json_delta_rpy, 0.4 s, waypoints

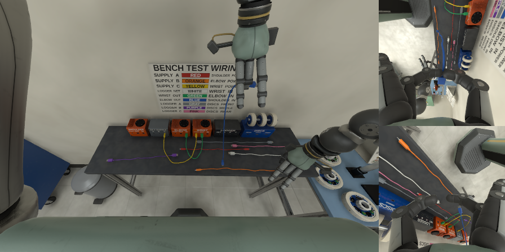R 345 -400 163, 5 17 -98, -82 58 6, 15, tips 0 -17 129, 23 100 131, 0 16 131, -23 96 135. L 458 -161 492, -7 -17 -98, 99 -11 -5, 0, tips 0 11 128, 23 -101 131, 0 -6 130, -23 -104 128. Base. Head 0 51. Camera 130 -4 708, 63 0 -78, 0 -100 0

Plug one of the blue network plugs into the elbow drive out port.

{"right": {"position": {"x": -0.2, "y": 0.0, "z": 0.1}, "thumb": {"thumb_x": 0.0, "thumb_y": 0.1, "thumb_z": 0.8}, "index": {"index_x": 0.0, "index_y": 2.9, "index_z": -2.9}, "middle": {"middle_x": 0.0, "middle_y": 0.4, "middle_z": 0.4}, "ring": {"ring_x": 0.0, "ring_y": 4.0, "ring_z": -3.6}}, "left": {"position": {"x": -0.2, "y": 0.0, "z": -0.1}, "thumb": {"thumb_x": 0.0, "thumb_y": -7.9, "thumb_z": -4.6}, "index": {"index_x": 0.0, "index_y": -0.4, "index_z": -0.5}, "middle": {"middle_x": 0.0, "middle_y": 12.8, "middle_z": -9.3}, "ring": {"ring_x": 0.0, "ring_y": -0.1, "ring_z": -0.1}}, "head": {"pan": 0.1, "tilt": -0.1}}
